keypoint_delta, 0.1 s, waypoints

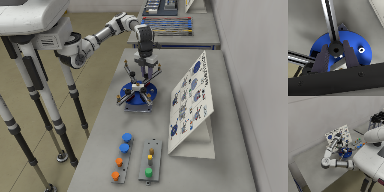R -21 684 999, 1 100 0, 82 0 -57, 29. Base. Camera 820, -3 63 77, 100 5 0

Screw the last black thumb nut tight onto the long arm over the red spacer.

R499500500528500513473500486 B500500500
